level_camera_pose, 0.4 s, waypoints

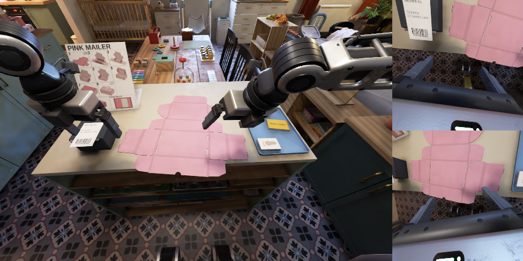R 82 284 274, -33 90 30, 93 25 28, 110. L -268 285 246, 1 100 9, 100 0 -8, 110. Base. Camera 477, 0 75 66, 100 0 0
R520571318467590530593525528110 L433571311501600509600500492110 B500500500

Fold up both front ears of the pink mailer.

R536571304501600509600500492110
